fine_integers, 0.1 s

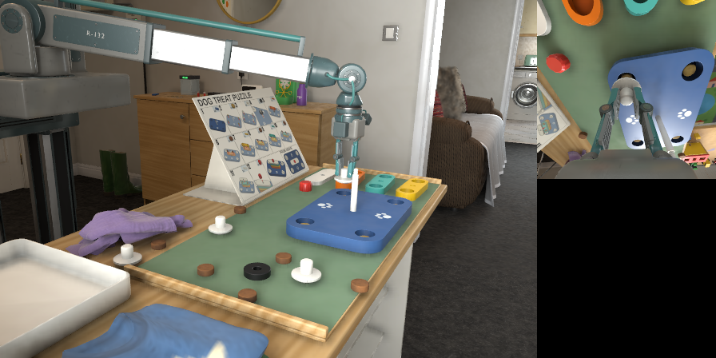R 794 265 96, 0 0 -100, 98 -17 0, 20. Camera 1121 -847 389, -42 87 -27, 90 44 1
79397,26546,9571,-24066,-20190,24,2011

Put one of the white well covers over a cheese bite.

79398,26547,8320,-24063,-20190,12,1432
